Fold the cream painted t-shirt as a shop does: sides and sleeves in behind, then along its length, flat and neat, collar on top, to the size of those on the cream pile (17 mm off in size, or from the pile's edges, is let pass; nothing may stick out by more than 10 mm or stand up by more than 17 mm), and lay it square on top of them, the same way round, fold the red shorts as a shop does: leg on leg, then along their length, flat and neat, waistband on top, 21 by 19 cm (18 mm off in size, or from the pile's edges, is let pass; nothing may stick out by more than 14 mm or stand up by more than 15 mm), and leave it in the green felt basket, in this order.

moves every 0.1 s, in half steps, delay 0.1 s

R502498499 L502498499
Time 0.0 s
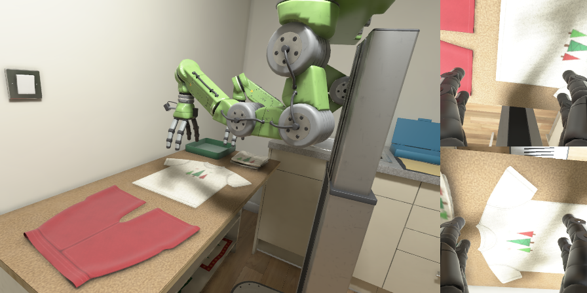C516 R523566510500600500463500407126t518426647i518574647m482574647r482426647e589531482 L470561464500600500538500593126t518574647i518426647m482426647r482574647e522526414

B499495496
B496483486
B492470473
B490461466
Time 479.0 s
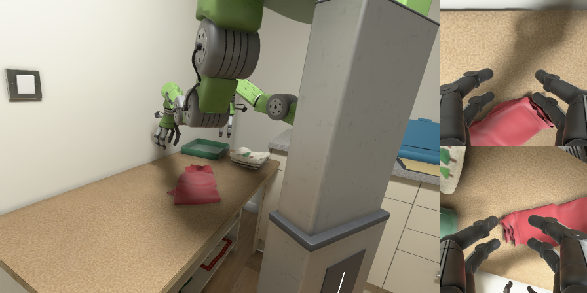C516 R512562521500600500495500400039t518472647i518528647m482528646r482472647e560519463 L443582523491599512551494586055t518536647i518465646m482464646r482536646e477528444

hold
hold
R497500496 L500498491500498500500
R497502496500502500500 L503496483
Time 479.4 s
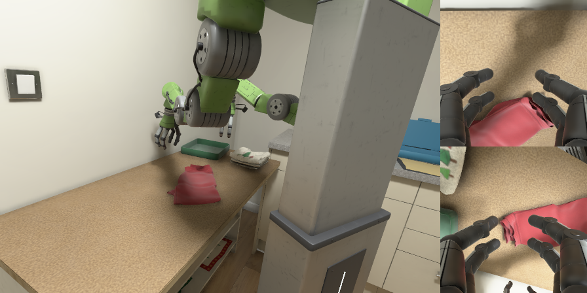C516 R512562520500600500495500400039t518472647i518528647m482528646r482472647e560519463 L443582523491599512551494586055t518536647i518465646m482464646r482536646e477528443

R491504495500506500500 L503494470499494502500
R486506492500508500500 L504492456496490503500
R478508490500510500500 L504492440496488503500
R473512487500510500500 L502490428495486502500
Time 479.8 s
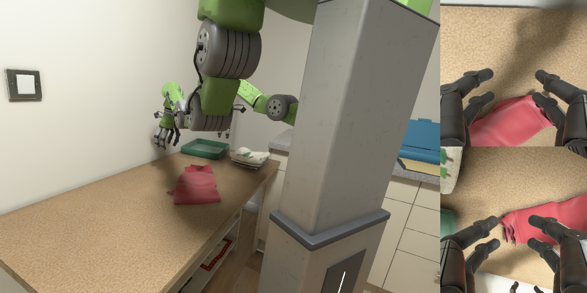C516 R509563520500600500491500400039t518472647i518528647m482528646r482472647e558521464 L443581516489599510547496588055t518536647i518465646m482464646r482536646e479533437

R467516486502510501500 L502490414492482502500
R462520486502512501500 L506490407491478504500
R459522486500510500500 L508492404491478504500
R459520486500508500500 L508494404489478503500
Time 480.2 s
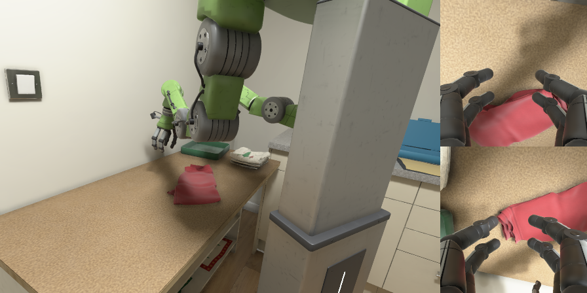C516 R502567517500600500483500402039t518472647i518528647m482528646r482472647e554523464 L444579498486599506535500594055t518536647i518465646m482464646r482536646e483538425

R459522486502506501500 L510494409486480504500
R459522486502506501500 L512496417486480504500
R460524489 L514498425486482504500
R462524490501500503500 L515500433486482504500
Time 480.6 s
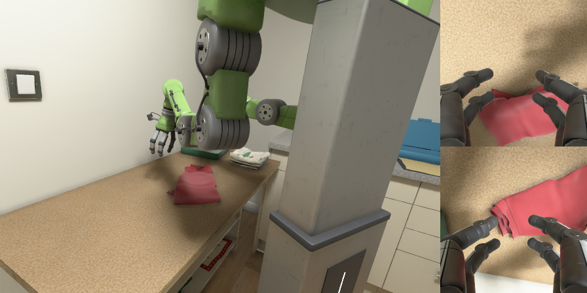C516 R493572515501600500478500402039t518472647i518528647m482528646r482472647e549526465 L445578480483599497521507597055t518536647i518465646m482464646r482536646e487539414

R462524490501496503500 L516502438485484503500
R462522490501494503500 L519504442486484501500
R464522491500490500500 L520506445486486501500
R465524492500486500500 L518506448486486501500
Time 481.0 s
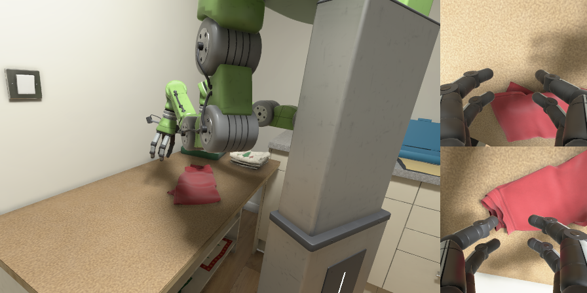C516 R485577513500600500481500402039t518472647i518528647m482528646r482472647e543527466 L448579468482597486510516598055t518536647i518465646m482464646r482536646e491538407

R467524493501484503500 L518508455486488501500
R470522492501484503500e490508501 L517510461486490501500e508480486
R473518494501484503500 L518510469487490502500e508484491
R480516495502484501500 L516508475490492501500e505494496
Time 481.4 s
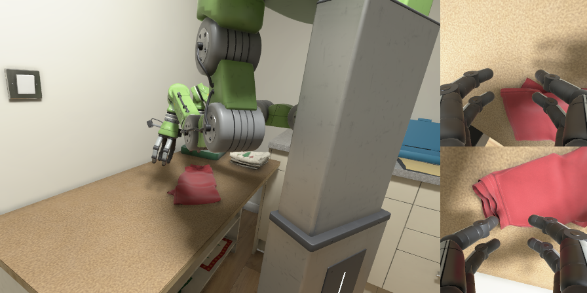C516 R478582512500600500492500400039t518472647i518528647m482528646r482472647e539527467 L452581459483596476502525597055t518536647i518465646m482464646r482536646e493535404

R484514496502486501500 L514510483491494500500
R488510498500490500500 L511506488493496501500
R492506498499494502500 L508502493496498500500
R497502498501496503500 L506502494
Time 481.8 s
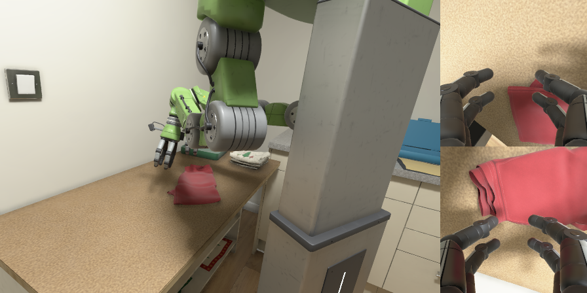C516 R474585512501600500501500400039t518472647i518528647m482528646r482472647e537527467 L454582455483594470498530595055t518536647i518465646m482464646r482536646e493535403

hold
hold
R503498499500500500500
hold
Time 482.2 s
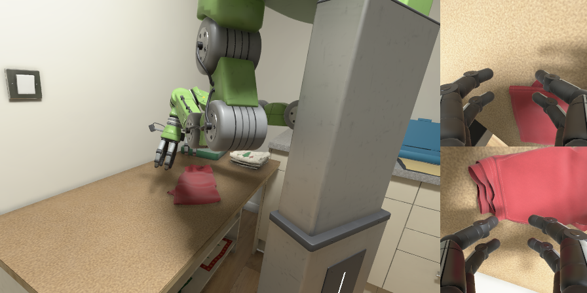C516 R473585511500600500502500400039t518472647i518528647m482528646r482472647e537527467 L454583455484594470498530595055t518536647i518465646m482464646r482536646e493535403

hold
hold
hold
R503498499 L504500500
R504498500
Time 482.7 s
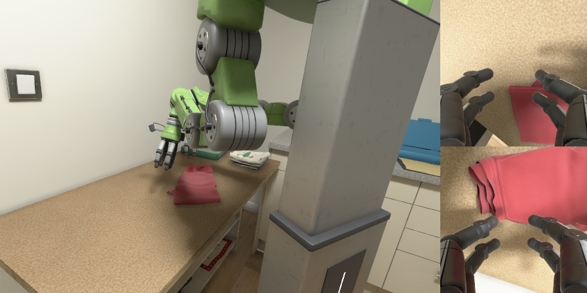C516 R473586511500600500502500400039t518472647i518528647m482528646r482472647e537527467 L454583455484594470498530595055t518536647i518465646m482464646r482536646e493535403

hold
hold
hold
R503502499 L501502498
R503514499e496506503 L501514498e499514506
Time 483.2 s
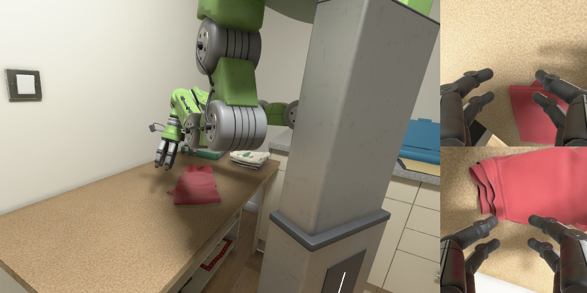C516 R474586512500600500502500400039t518472647i518528647m482528646r482472647e537527467 L454583455484594470498530595055t518536647i518465646m482464646r482536646e493535403

R503532499e499518502 L503532499e499530506
R501538498e499528502 L502538501e497536505
R501536498e499532502 L500536500e498534503
R501530498e499532502 L501530498e498530503
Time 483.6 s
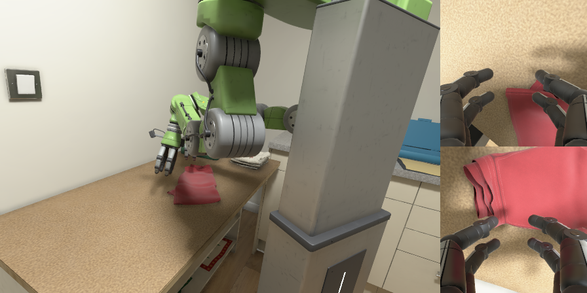C516 R474593512500600500502500400039t518472647i518528647m482528646r482472647e537532467 L454590456484594470498530595055t518536647i518465646m482464646r482536646e493541403

R504530497e499532502 L504530497e498532503
R504528497e499530502 L504528497e498532503
R503528499e499530502 L503528499e497530505
R503528499e498530503 L503528499e497530505
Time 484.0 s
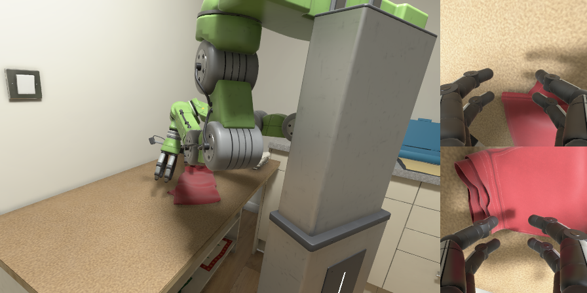C516 R474599512500600500502500400039t518472647i518528647m482528646r482472647e537539467 L454597455484594470498530595055t518536647i518465646m482464646r482536646e493548403

R503528499e498530503 L503528499e497530505
R503528499e496530503 L501528498e499530506
R503524499e496528503 L501524498e499528506
Re496520503 Le499518506
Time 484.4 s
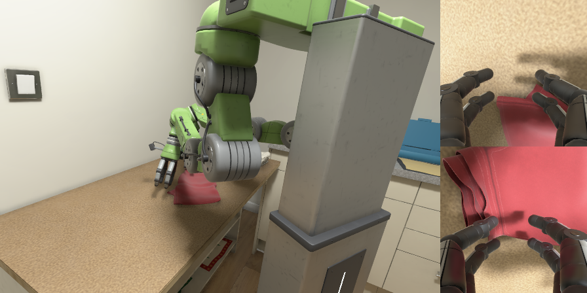C516 R474605512500600500502500400039t518472647i518528647m482528646r482472647e537545467 L454603455484594470498530595055t518536647i518465646m482464646r482536646e493554403

hold
hold
hold
hold
R501500498 L503500499
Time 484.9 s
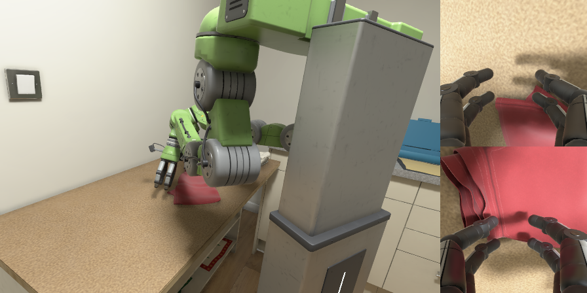C516 R474606512500600500502500400039t518472647i518528647m482528646r482472647e537546467 L454603455484594470498530595055t518536647i518465646m482464646r482536646e493555403

R501506498 L504504500
R503512499 L509510500497498501500
R505518498 L513516501
R505522498 L517516503
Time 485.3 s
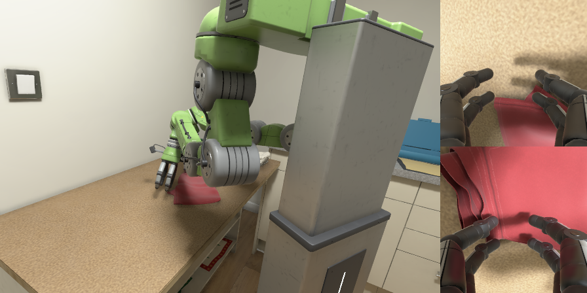C516 R474607512500600500502500400039t518472647i518528647m482528646r482472647e537547467 L455605456484594469497531595055t518536647i518465646m482464646r482536646e493555404

R505526498 L514514503
R505526498 L511514504
R505520498 L508512502
R505516498 L504510500
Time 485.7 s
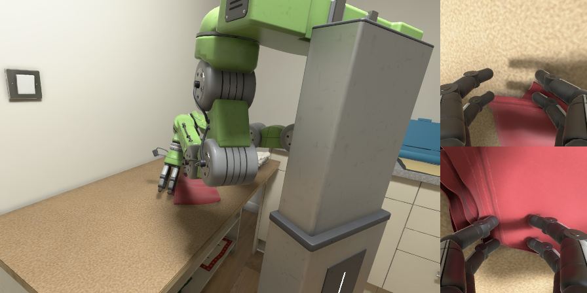C516 R474613512500600500502500400039t518472646i518528647m482528646r482472646e538550467 L458608457484593468497532595055t518536647i518465646m482464646r482536646e494558404

R505514498 L502508497
R505510498 L501506498
R505508498 L500504500
R505506498 L500504500
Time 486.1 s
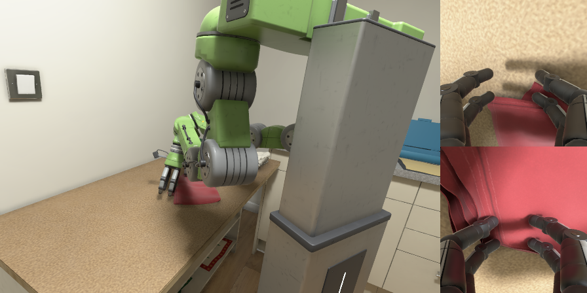C516 R474613512499600501502501400039t518472646i518528647m482528646r482472646e538550467 L458609456484594469497531595055t518536647i518465646m482464646r482535646e494559404

Rt500499500 L499504497
R504504497r500500501 L500504496
hold
Lr500502501
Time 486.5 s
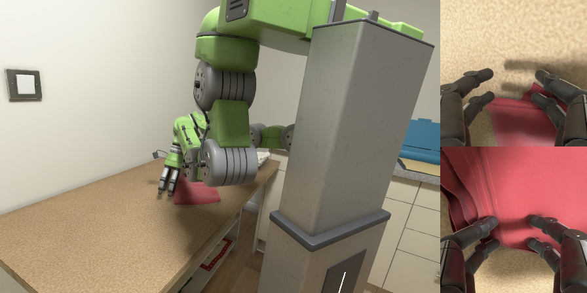C516 R474613512500600500502500400040t518472646i518528647m482528646r482472647e538550467 L458610456484594469497531595055t518536647i518465646m482464646r482535646e494560404

L500504496
Rt500499501 L501504494
R505504498m500500501 L502504492
L502502488
Rt501499500 L503502483r500501501
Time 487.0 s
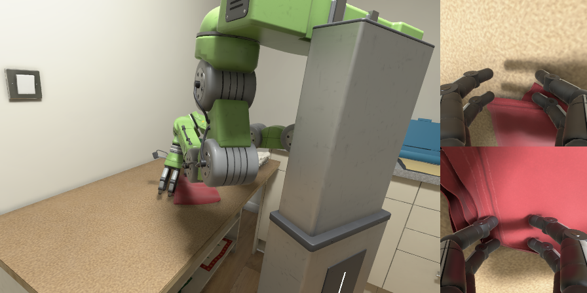C516 R475613512499600500502500400040t518472647i518528647m482528647r482472647e538550467 L458610456484594469497530595055t518536647i518465646m482464646r482536646e494560403

L504502481
R504504497 L504502481
Ri500501500 L503502479r500499501
Rm500501500 L504502477r500498501
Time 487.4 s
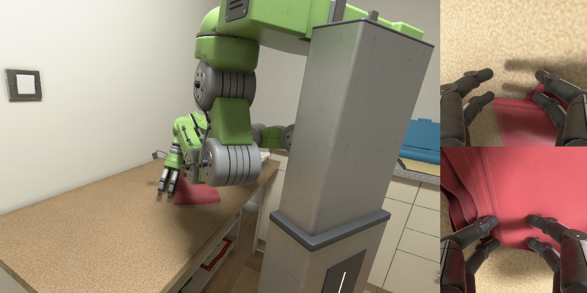C516 R474613512499600500502500400040t519472647i518528647m482528647r482472647e538550467 L458609452484594470497530595055t518536647i518465646m482464646r482538647e495560400

L504502477
L505500480r500497500
Rt499500500 L505500480r500497500
Rm500501499 L505500480
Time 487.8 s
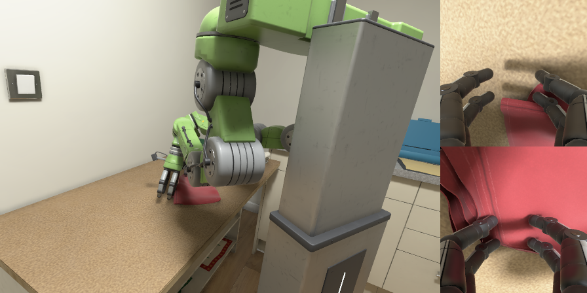C516 R474613512500600500502500400040t519472647i518528646m482528647r482472647e538550467 L459609448484594469497531595055t518536647i518465646m482464646r482536647e497560396

L502500480r500499500
Rr500499499 L502502480
Rm500501500 L502504480r500500499
L503504479
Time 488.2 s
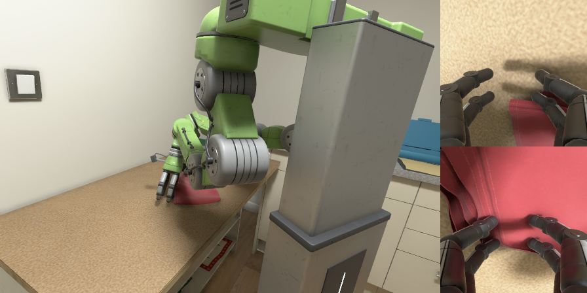C516 R475613512500600500502500400040t518472647i518528646m482528646r482472646e538550467 L459610444484594469497531595055t518536647i518465646m482464646r482535647e498560393

L503502479
Rr500500501 L504500481
Rm500500501 L503500483
L503498486
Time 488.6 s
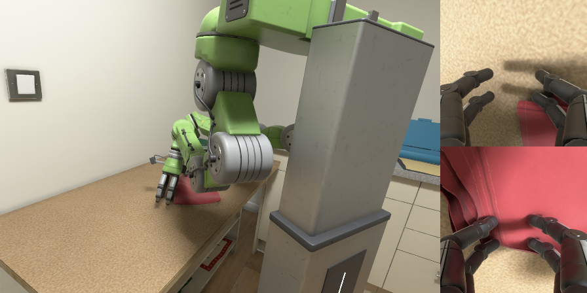C516 R475613512500600500502500400040t518472647i518528646m482528646r482472646e538550467 L459610441484594469497531595055t518536647i518465646m482464646r482535646e499560390

L504500489
L502500492
L500502496
L502502497r500500501
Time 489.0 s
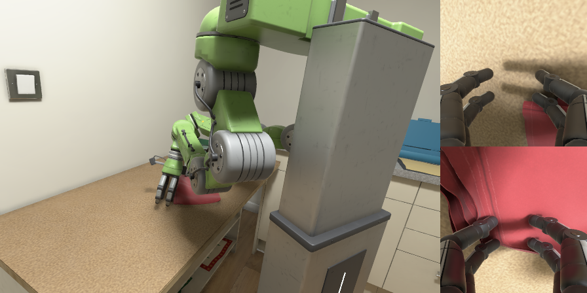C516 R475613512500600500502500400040t518472647i518528646m482528647r482472646e538550467 L459610439484594469497531595055t518536647i518465646m482464646r482535646e499560388

Rt501500501
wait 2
L501498498
L497494501r500501501
Ri500501501 L495486504
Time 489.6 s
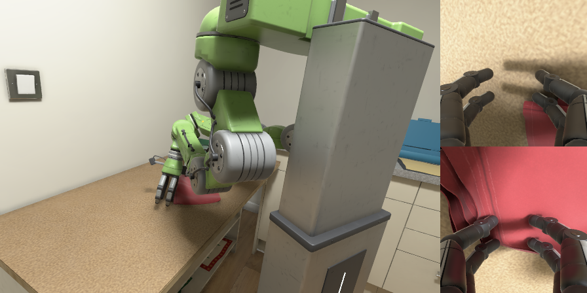C516 R474613512500600500502500400040t519472647i518528646m482528647r482472647e538550467 L459610439484594469497531595055t518536647i518465646m482464646r482536647e499560388

Rt500500499 L492478509
Rm500501501 L491472516r500499499
Rt499500499 L488470521
Ri500501500m500501500 L486470524502502501500
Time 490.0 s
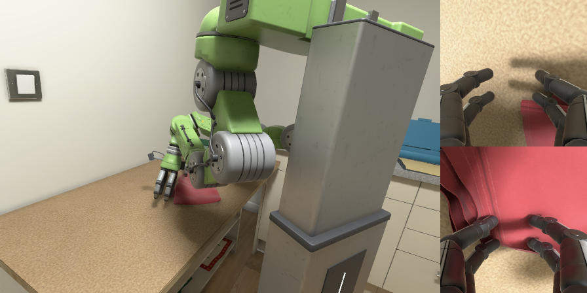C516 R474613512500600500502500400040t519472646i518528647m482528647r482472647e538550467 L457605442484593468497532595055t518536647i518465646m482464646r482535647e498556392

L487472527
L488480530
L491488532
Rt500500501 L497496530
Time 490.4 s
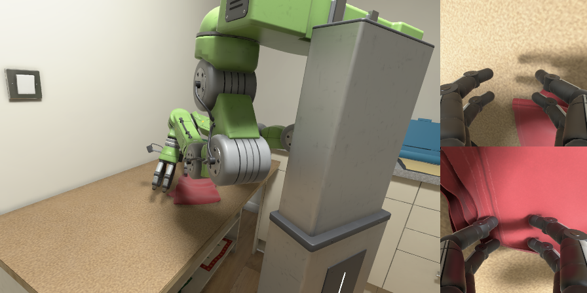C516 R474613512500600500502500400040t518472646i518528647m482528647r482472647e538550467 L454601448483594469498531595055t518536647i518465646m482464646r482535646e495553398

L500498528
L502500522
L502500513
L502500505500500500500
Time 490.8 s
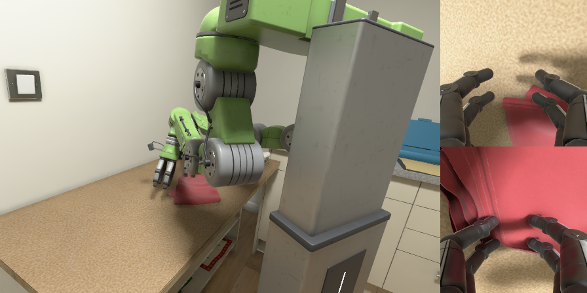C516 R474613512500600500502500400040t518472647i518528647m482528647r482472647e538550467 L454601453483594469498531595055t518536647i518465646m482464646r482535646e494553402

hold
Rt501499500r500500501
hold
L503500499
L504506497
R505506498i500501500 L506512497
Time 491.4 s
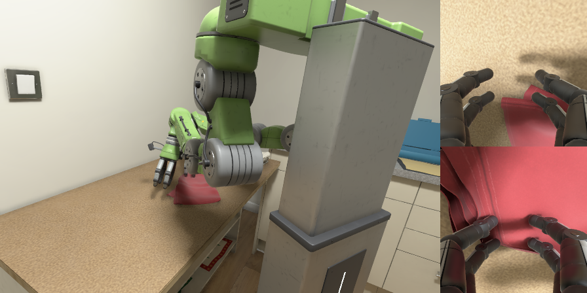C516 R474613512500600500502500400040t519472647i518528647m482528647r482472647e538550467 L454601453483594469498531595055t518536647i518465646m482464646r482535646e494553402

L508522498
L511528497
R504508497 L511532497
Rt499500500r500500499 L509532496
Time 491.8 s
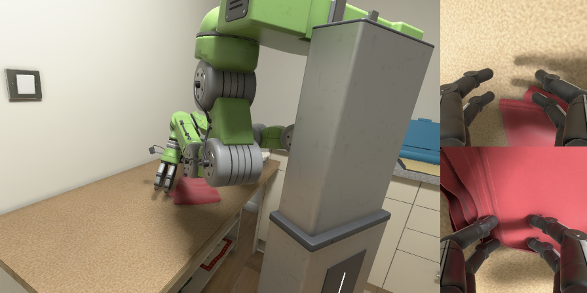C516 R474613512499600501502501400040t519472647i518528647m482528647r482472647e538550467 L455606453483594469498531595055t518536647i518465646m482464646r482535646e494557401

Ri500501500 L507532495
L505530496
L505526496
R503506499 L506520494r500504502
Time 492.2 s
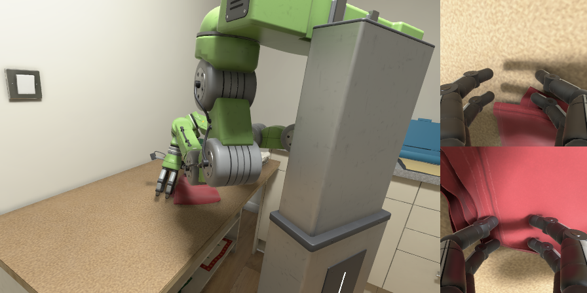C516 R475613512499600501502501400040t518472647i518528646m482528647r482472646e538550467 L456611453483594470498530595055t518536647i518465646m482464646r482531644e495561400

Rr500499501 L507512492r500506504
Rt500499500 L507508492r500508504
R504506497 Lr500509504
L507508495r500510504
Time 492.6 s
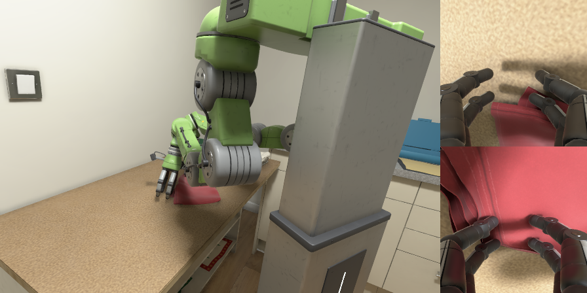C516 R474613512500600500502500400040t518472646i518528646m482529647r482472646e538550467 L456611453483594471497529596055t518536647i518465646m482464646r482531645e495561400

Lr500510504
Rm500499500 Lr500511503
R504508497498498499500 Lr500512503
L506510494r500513503
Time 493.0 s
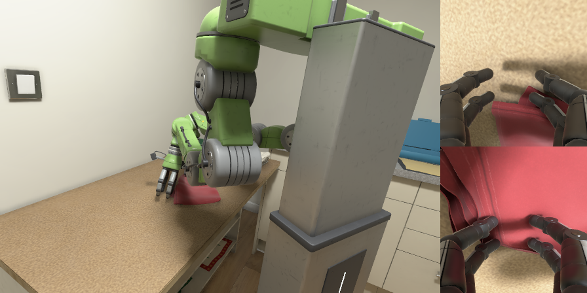C516 R474613512500600500502500400040t518472646i518528646m482528646r482472646e538550467 L457610453483594471497529596055t518536647i518465646m482464646r482531646e495561400

Lr500514503
Rt501499500i500500501 L506510494r500515502
L507510492r500515502
L508510491r500516502
Rm500500501 L507510488
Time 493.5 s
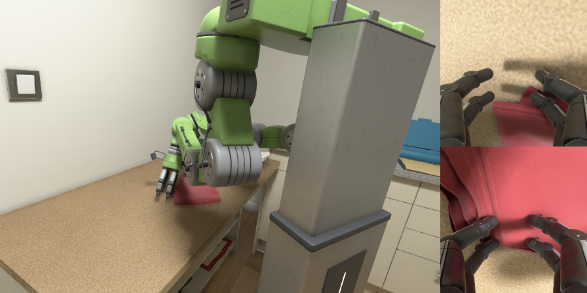C516 R474613512500600500503500400040t519472646i518528647m482528646r482472646e537550467 L457610453483594470497530595055t518536647i518465646m482464646r482533647e495560400

L508508486r500515501
Rm500501500 L509508484
Rt499500501i500501500 L510508483
L508508482
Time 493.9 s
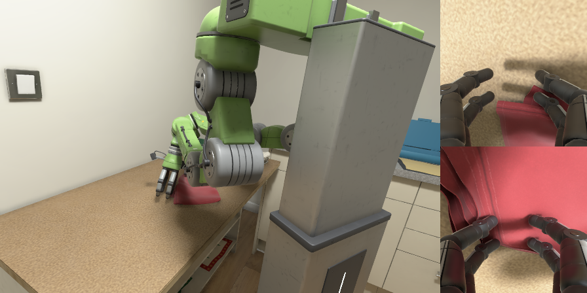C516 R474613512500600500503500400040t519472646i518528647m482528647r482472647e537550467 L457609451483594471497529596055t518536647i518465646m482464646r482540647e496560398

L508508482r500506501
L507508483r500503501
L507508483r500499501
Rt500499500r500499501 L506506481r500496501
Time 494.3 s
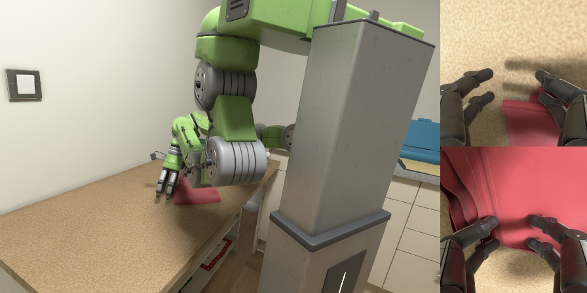C516 R474613512500600500503500400040t518472647i518528647m482528646r482472646e537550467 L458609448483594471497529596055t518536647i518465646m482464646r482547647e497560395

L506506481r500493501
L505504482r500491501
L504504481r500490500
L503504483r500491500
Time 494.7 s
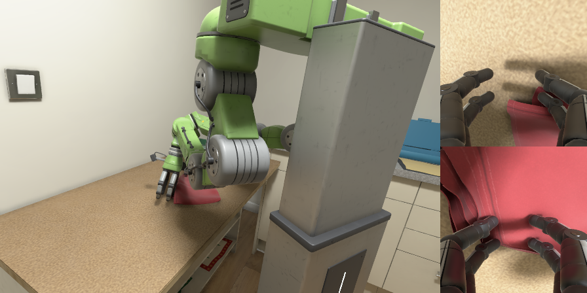C516 R474613512500600500503500400040t518472647i518528647m482528646r482472647e538550467 L459609445483594470498530595055t518536647i518465646m482464646r482542648e498560393

L503502483r500492499
Rm500500501 L503500486r500494499
L502500488
L501502489r500501500
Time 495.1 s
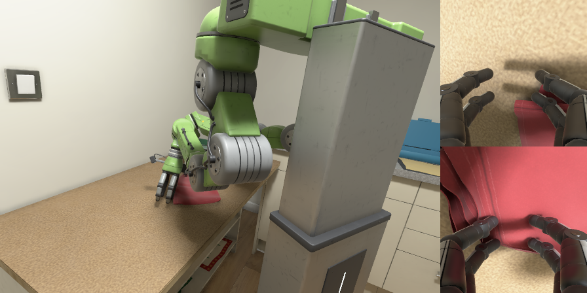C516 R474613512500600500503500400040t518472647i518528647m482528647r482472647e538550467 L459609442483594469498531595055t518536647i518465646m482464646r482533647e498560390

Rt500499500 L500502491
L501504494r500503500
L500506496
Rr500499500
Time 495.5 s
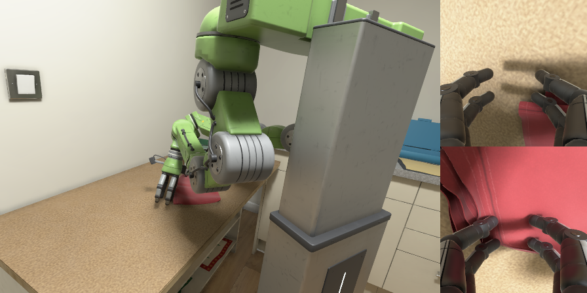C516 R474613512499600500503500400040t518472646i518528647m482528647r482472647e538550467 L459610441483594469498531595055t518536647i518465646m482464646r482534647e499560389

L502504497
R504508497m500500499
hold
Lr500502501
L502500497
R504506497 L500494496
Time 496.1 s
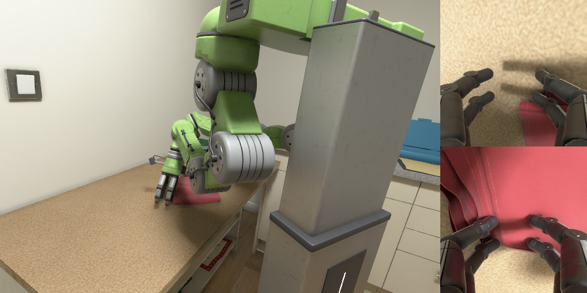C516 R474613512500600500503500400040t518472646i518528647m482528646r482472646e537550467 L459610440483594469498531595055t518536647i518465646m482464646r482535646e499560389

Ri500499500m500500501 L499484497
R504504497499500497500i500499500 L500476500
R504502497i500500501 L503472499499500502500r500499500
Ri500501500 L507474499
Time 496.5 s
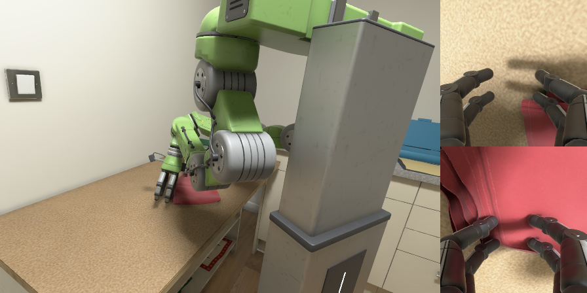C516 R474613512501600500503500400040t518472646i518528647m482528647r482472646e537549467 L459606440483594469498531595055t518536647i518465646m482464646r482536647e499557389

R504502500 L512474502
R506502501500502500500t500499501 L516476504
R505502503m500501500 L514486503
R507502504500502500500r500499501 L510494503
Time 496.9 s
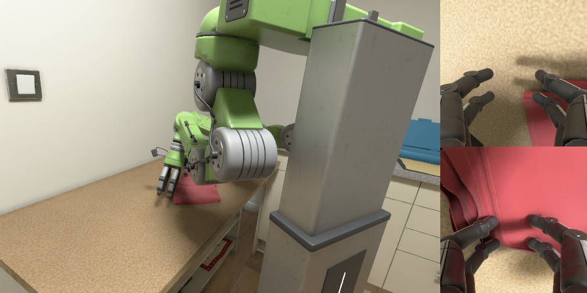C516 R475613512500600500502500400040t518472647i518528647m482528647r482472646e537549467 L461602441483593469498531595055t518536647i518465646m482464646r482536647e499554389

R508504507500504500500 L508498502
R509504509500506500500t500499500i500499500
R509502512m500499500
R509502512498504499500
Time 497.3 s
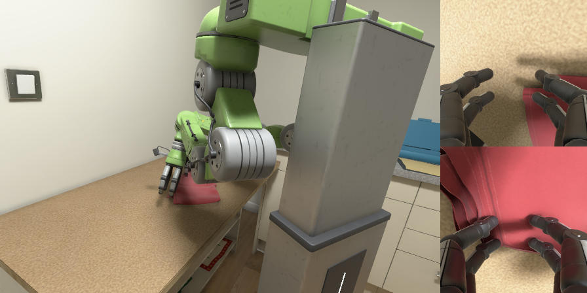C516 R475612513500600500499500400040t518472647i518529647m482529647r482473647e538549468 L462601441483593469497531595055t518536647i518465646m482464646r482536647e499554389

R509504512500506500500
R510504510500506500500
R510502510501506498500m500498499r500497500
R508502511501506498500t500498500i500499500
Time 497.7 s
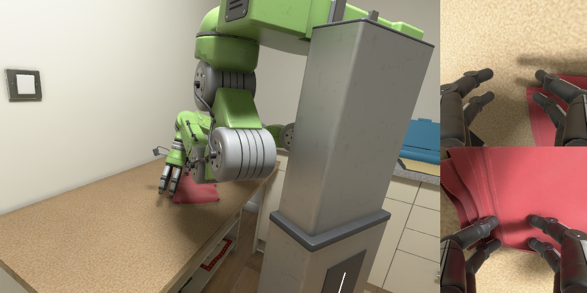C516 R476613516500600500495500400040t518473647i518528647m482529647r482474647e538549469 L462601441483593469497531595055t518536647i518465646m482464646r482536647e499554389

R508502511500506500500r500496500
R508502511500506500500
R509502509r500496501
R509502508500504500500i500499500r500496501
